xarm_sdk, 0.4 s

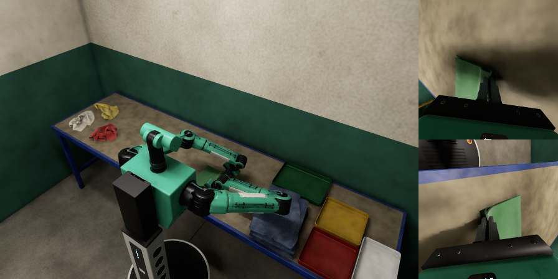R 360 -74 40, 0 55 -83, 1 83 55, 4. L 575 -74 38, 1 55 -83, -1 -83 -55, 4. Base. Camera -639 -777 1470, 64 44 -63, 56 -83 0
right.set_servo_cartesian([360.4, -73.6, 39.7, 146.5, -0.3, 179.5])
right.set_gripper_position(34)
left.set_servo_cartesian([574.9, -74.1, 37.5, -146.3, 0.1, -0.6])
left.set_gripper_position(32)
base.move(0.0, 0.0, 0.0)

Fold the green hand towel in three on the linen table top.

right.set_servo_cartesian([360.2, -47.7, 69.7, 151.6, -0.3, 179.4])
right.set_gripper_position(12)
left.set_servo_cartesian([575.0, -48.6, 67.5, -151.4, 0.0, -0.2])
left.set_gripper_position(0)
base.move(0.1, -0.2, 0.0)
